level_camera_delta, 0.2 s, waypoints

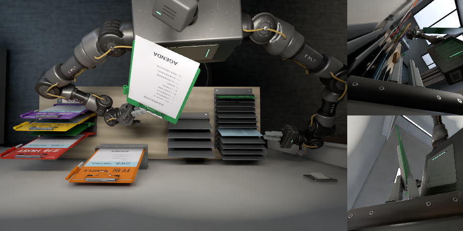R -130 915 58, 77 -63 13, 34 58 74, 12. L 430 1059 -57, -100 4 8, 3 -68 73, 14. Base. Camera 2106, -1 100 4, 100 1 0

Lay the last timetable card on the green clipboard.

R500499500501500499488 L532554495472495502500 B500500500
